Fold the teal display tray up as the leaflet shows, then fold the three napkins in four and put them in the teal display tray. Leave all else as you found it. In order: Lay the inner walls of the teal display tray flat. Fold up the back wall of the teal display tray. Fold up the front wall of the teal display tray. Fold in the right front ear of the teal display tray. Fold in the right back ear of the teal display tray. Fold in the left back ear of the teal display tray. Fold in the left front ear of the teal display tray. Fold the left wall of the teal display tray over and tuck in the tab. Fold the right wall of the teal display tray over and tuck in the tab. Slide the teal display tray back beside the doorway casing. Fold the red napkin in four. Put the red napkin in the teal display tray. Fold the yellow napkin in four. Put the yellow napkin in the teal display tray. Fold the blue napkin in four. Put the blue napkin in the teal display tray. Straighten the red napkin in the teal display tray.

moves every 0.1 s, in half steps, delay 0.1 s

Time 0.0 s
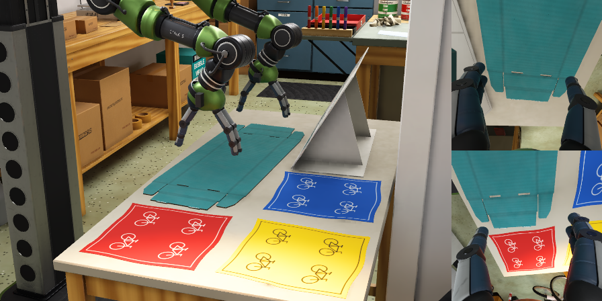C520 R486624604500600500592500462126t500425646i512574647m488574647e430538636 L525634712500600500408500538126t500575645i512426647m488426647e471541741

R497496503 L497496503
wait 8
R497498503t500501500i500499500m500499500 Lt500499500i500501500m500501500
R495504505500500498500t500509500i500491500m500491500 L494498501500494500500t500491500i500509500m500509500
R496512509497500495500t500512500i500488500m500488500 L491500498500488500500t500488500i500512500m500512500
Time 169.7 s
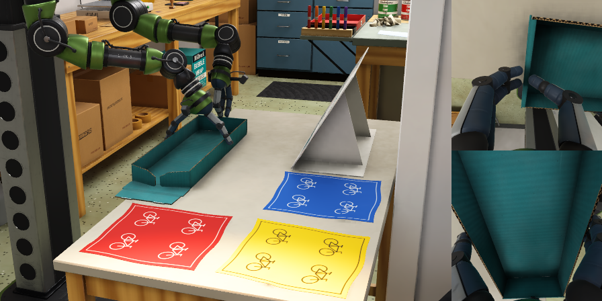C520 R477650687500600500405500533126t500405632i512593635m488591635e378571677 L493642734500600500467500406009t500511640i512485645m488485645e418570775

Lt500507504i500495500m500495501
L498492498t500508505i500495501
Lt500507503m500496501
Li500498501
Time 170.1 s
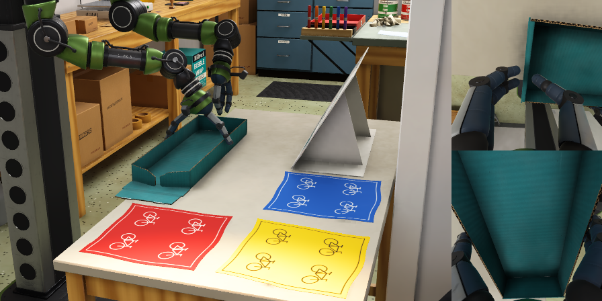C520 R477650687500600500405500533126t500405632i512593635m488591635e378571677 L493639734500600500467500406020t500518644i512481646m488481646e417570775

hold
Lt500497501i500504500m500503500
L497500496i500505500m500505500
L497502492t500496500i500505500
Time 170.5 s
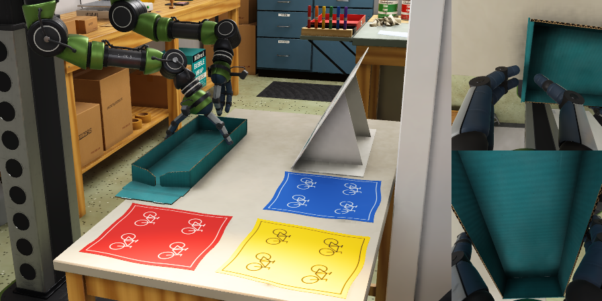C520 R477650687500600500405500533126t500405632i512593635m488591635e378571677 L493639734500600500467500406022t500520645i512481647m488481646e417570775

L494504489t500495500i500505500m500505500
L494504487t500495500i500505500m500505500
Lt500495500i500505500m500505500
L497504494t500495500i500505500m500505500
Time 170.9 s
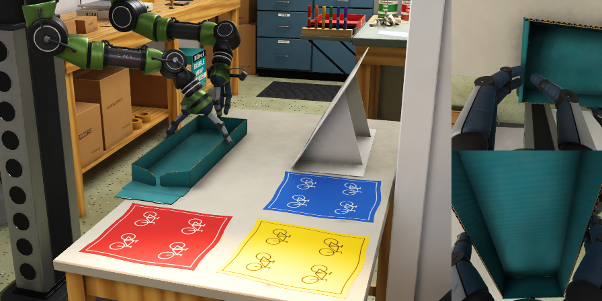C520 R477650687500600500405500533126t500405632i512593635m488591635e378571677 L493640732500600500467500406010t500514646i512487647m488486647e417570775

L498506498t500495500i500505500m500505500
L498510500t500495500i500506500m500505500
L498512500t500495500i500505500m500505500
L498514500t500499500i500501500m500501500
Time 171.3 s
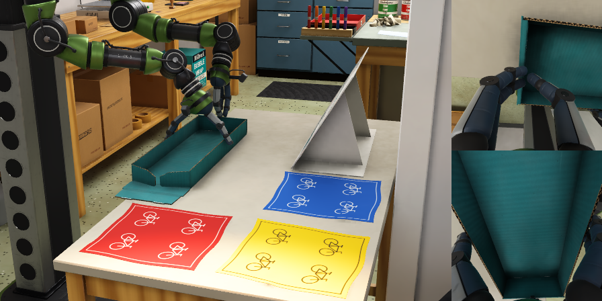C520 R477650687500600500405500533126t500405632i512593635m488591635e378571677 L492641731500600500467500406000t500508646i512493647m488492647e418570775

L498514500t500492496i500507497m500506497
L498516500t500482490i500514493m500513494
L498516500t500473483i500520489m500520490
L498512500t500474483i500520489m500519490
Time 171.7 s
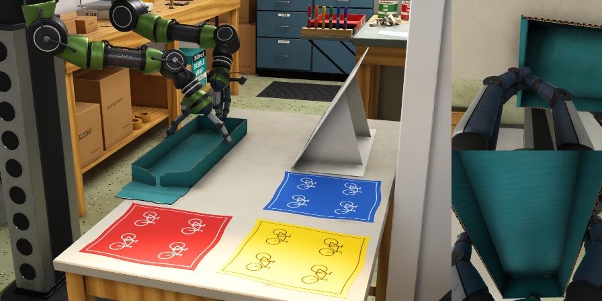C520 R476650687500600500405500533126t500405632i512593635m488591635e378571677 L492643731500600500467500406000t500504644i512499644m488498644e418570775

L498510502
hold
Li500517490
Lt500480486i500514491m500513492
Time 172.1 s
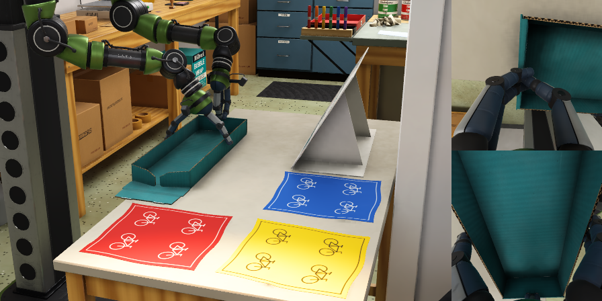C520 R476650687500600500405500533126t500405632i512593635m488591635e378571677 L493644731500600500467500406000t500500642i512502643m488502642e418570775

Lt500483489i500511493m500510494
Lt500487492i500508495m500508496
Lt500490495i500506497m500505498
L498506502t500494497i500503499m500502500
L499510504
L499514506t500492496m500503499
L499516506t500491495i500504498
L499518506t500490495i500505498m500504499
L499520506t500489494m500504498
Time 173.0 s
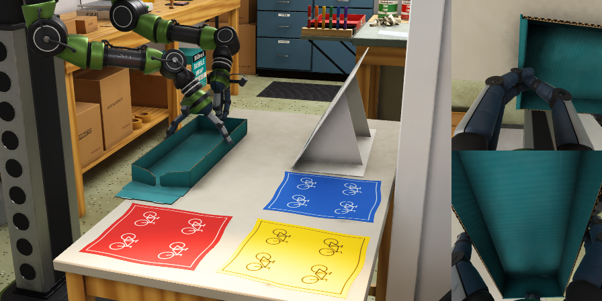C520 R476650687500600500405500533126t500405632i512593635m488591635e378571677 L493644731500600500467500406000t500502643i512503643m488502643e419570775

Lt500488494i500505497m500504498
L499518506t500487493i500506497m500505498
L499518506m500505498
Lt500486492m500506497
Lt500485492i500507496
Lt500485491i500508496m500507497
Rt500503502m500498502 Lt500487493i500506497m500505498
Rt500501501i500499501m500499501 Lt500491496i500503499m500502500
Rt500499500i500501500m500501500 Lt500495498i500500501m500499501
Rt500498498i500503498m500502498 Lt500497499i500498501m500497502
Rt500497498i500504498m500504498
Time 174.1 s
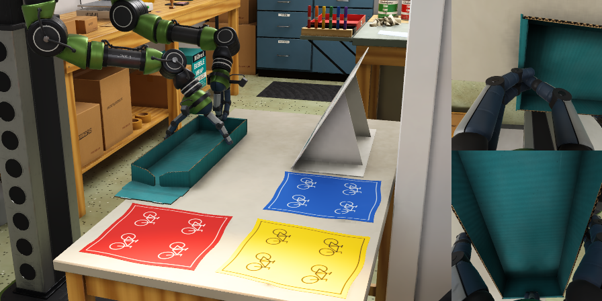C520 R476650687500600500405500533126t500403631i512594635m488592635e378571677 L493645731500600500467500406000t500502643i512503643m488503642e419570775

Rt500496497i500506496m500506497 Lt500494498i500499501m500498501
Rt500493495i500506496m500509495 Lt500493497i500500501m500499501
Ri500505497m500507496 Li500501500m500500501
Rt500497498i500503498 Lt500492496m500501500
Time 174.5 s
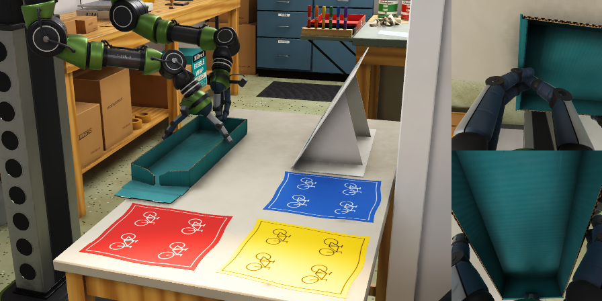C520 R476651687500600500405500533126t500398627i512600631m488600630e378571677 L493645731501600500467500406000t500502643i512503643m488502642e419570775

Ri500501499 Lt500491496i500502499
R502498502 L499516506m500502500
R502490500t500501500 L499508506t500490495i500503498m500502499
R502478500 L499496506t500489495i500504498m500503499
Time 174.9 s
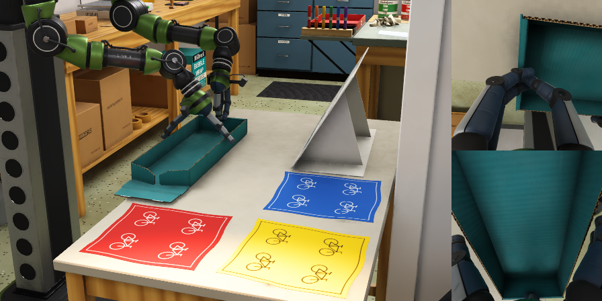C520 R476650687500600500405500533126t500397627i512602629m488603629e378571677 L493645731500600500467500406000t500502643i512503643m488502643e419570775

R500458498 L499476504t500489494
R498442498500502500500t500499499 L496454503500504500500t500489494i500506497m500505497
R491438496500510500500 L495446495500514500500t500488493i500508496m500508496
R486444490500520500500 L490454488500526500500i500509496
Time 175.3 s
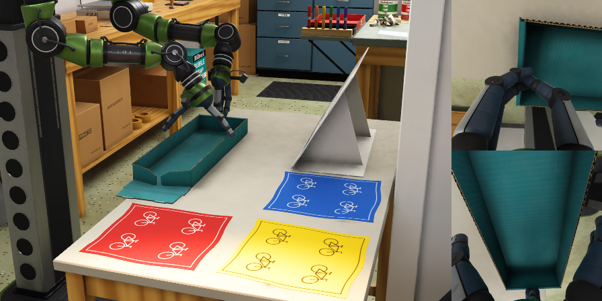C520 R477643686500600500406500533126t500399628i512602629m488603629e377571676 L493640732500600500466500406000t500500642i512501644m488500644e418570775

R483456485500530500500 L491464481500534500500t500487493i500509495m500509496
R482466481500536500500 L492470479500536500500t500486492i500510494m500509495
R482472481498538500500 L494472479500538500500
R482474481498540500500 L494472479500538500500i500510495
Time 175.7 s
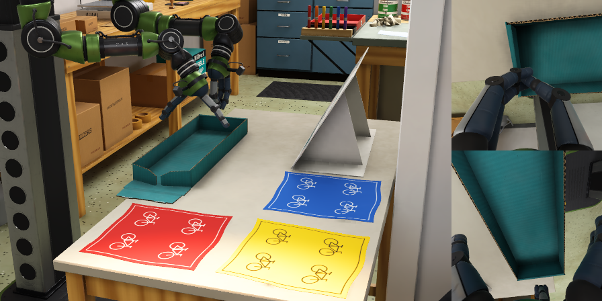C520 R474636684500600500413500549126t500398628i512602629m488603629e374571676 L492634729500600500449500414000t500500642i512501644m488500644e419570774

R482474481500540500500 L492472477500538500500t500485491i500511494m500511495
R480474479500540500500 L494472479500538500500t500484490i500512494m500511494
R480474477500540500500 L492472479500536502500
R480474479500538502500 L492474479500536502500m500511494
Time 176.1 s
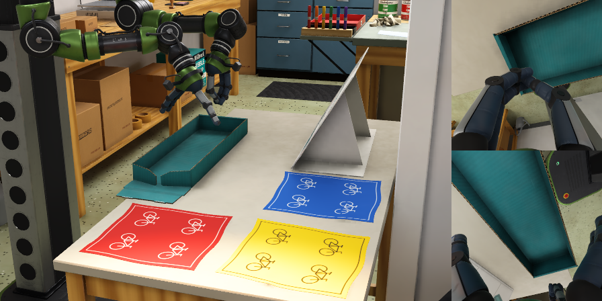C520 R471631680501600500427500568126t500398628i512602629m488603629e373571676 L491629725501600500430500428000t500500642i512502644m488501644e423569772

R485476482500532502500 L493478483500530502500
R490482488498524500500 L494484489500522500500
R493488493498514500500 L495490495500512500500t500484490i500512493m500512494
L498494498t500483489i500513492
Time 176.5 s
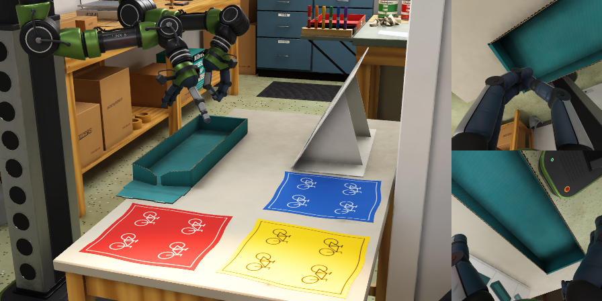C520 R469628677500600500441500581126t500398628i512602629m488603629e373571676 L490626722500600500419500441000t500500642i512502644m488501644e426568769

Lm500513493
Lt500482489
Lt500481487i500514492m500514492
Lt500481488
Lt500482489m500513493
Lt500482488
Lt500483489i500513493m500512493
hold
hold
Li500513493
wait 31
B500494500
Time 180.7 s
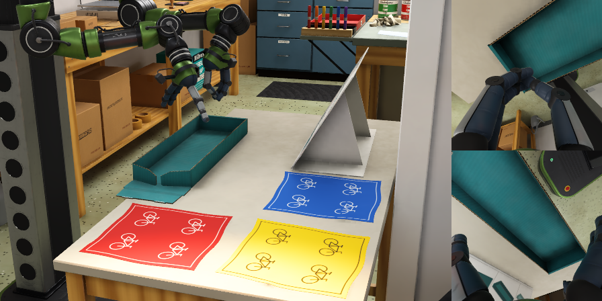C520 R469627677500600500442500581126t500398628i512602629m488603629e373571676 L490626722500600500419500442000t500499642i512502644m488501643e426568769

B500482500
B500467500
B500455499
L494496487 B500446499
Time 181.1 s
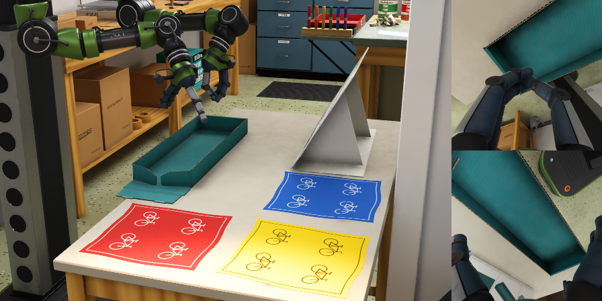C520 R466627670500600499442501581126t500398628i512602629m488603629e369571664 L487626715500600499419499442000t500499642i512502644m488501643e422568758

B500441499
B500439500
B500442500
B500448500
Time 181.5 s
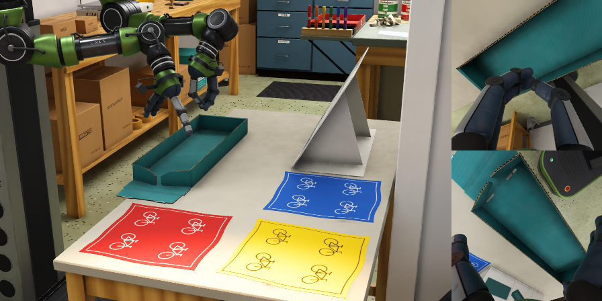C520 R457627644500600500442500582126t500398628i512602629m488603629e361571641 L479625689500600500419500442000t500499642i512502644m488501643e414568734

B500457499
R499498506 B500469499
B500483499
hold
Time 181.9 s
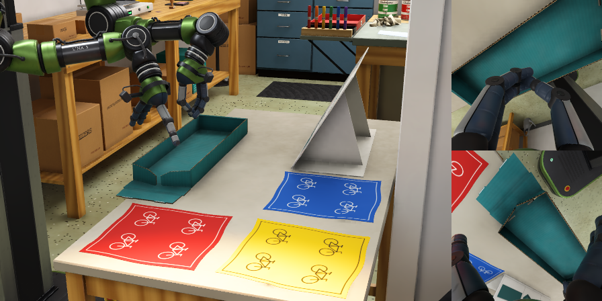C520 R451627628500600500442500582126t500398628i512602629m488603629e356571628 L473625673500600501418500442000t500499642i512502644m488501643e410568721

hold
hold
hold
hold
